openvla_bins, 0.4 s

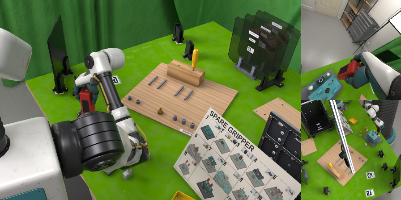R -237 -1 1229, -3 76 65, -95 -22 23, 36, tips 13 22 124, 21 72 126, 4 74 126, -12 62 121, -28 67 109. Base. Camera 1088, 3 -75 -66

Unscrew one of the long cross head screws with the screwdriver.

128 124 126 128 128 128 55 128 128 128 128 128 128 128 128 128 128 128 128 128 128 128 128 128 128
